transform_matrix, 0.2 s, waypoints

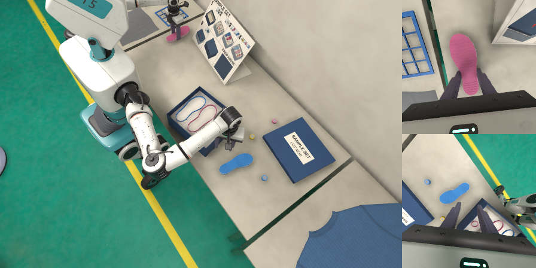R 237 -580 197, 0 0 -100, -58 81 0, 50. L 613 230 18, 0 0 -100, -8 -100 0, 47. Base. Camera -136 -826 1214, 30 32 -90, 75 -67 1
right matrix: -0.813 -0.583 -0.001 0.237 -0.583 0.812 0.003 -0.580 -0.001 0.003 -1.000 0.197; gripper: 0.050
left matrix: 0.997 -0.078 -0.003 0.613 -0.078 -0.997 0.002 0.230 -0.003 -0.002 -1.000 0.018; gripper: 0.047
base: 0.000 0.000 0.000

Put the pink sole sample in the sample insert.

right matrix: -0.813 -0.582 -0.001 0.237 -0.582 0.813 0.002 -0.580 -0.001 0.002 -1.000 0.197
left matrix: 0.997 -0.082 0.002 0.612 -0.082 -0.997 0.003 0.230 0.002 -0.003 -1.000 0.037; gripper: 0.037
